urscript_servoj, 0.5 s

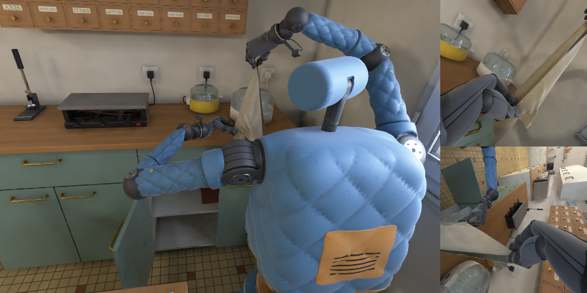R joints 147 4 -81 80 97 -72 -16, 487 111 1249, 70 -16 -70, 9 99 -14, 0, tips 16 39 125, 24 52 126, 6 49 126, -13 48 121. L joints 37 64 -27 117 132 -36 14, 485 169 979, -25 -94 -24, -95 29 -13, 0, tips 14 -39 125, 24 -49 124, 6 -51 126, -13 -48 121. Torso joints 236. Camera -451 408 1462, 84 -16 -51, -16 -99 5
servoj([2.5577, 0.0626, -1.4104, 1.4005, 1.6883, -1.2635, -0.2793]) # right
rq_move(255) # right
set_thumb([0.016, 0.039, 0.125]) # right
set_index([0.024, 0.052, 0.126]) # right
set_middle([0.006, 0.049, 0.126]) # right
set_ring([-0.013, 0.048, 0.121]) # right
servoj([0.6412, 1.1215, -0.4782, 2.0410, 2.3107, -0.6216, 0.2382]) # left
rq_move(255) # left
set_thumb([0.014, -0.039, 0.125]) # left
set_index([0.024, -0.049, 0.124]) # left
set_middle([0.006, -0.051, 0.126]) # left
set_ring([-0.013, -0.048, 0.121]) # left
set_torso([0.236])

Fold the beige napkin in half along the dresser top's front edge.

set_thumb([0.019, 0.056, 0.119]) # right
set_index([0.023, 0.041, 0.122]) # right
set_middle([0.006, 0.043, 0.123]) # right
set_ring([-0.012, 0.048, 0.121]) # right
rq_move(254) # left
set_thumb([0.018, -0.057, 0.119]) # left
set_index([0.023, -0.040, 0.121]) # left
set_middle([0.006, -0.044, 0.123]) # left
set_ring([-0.012, -0.048, 0.121]) # left
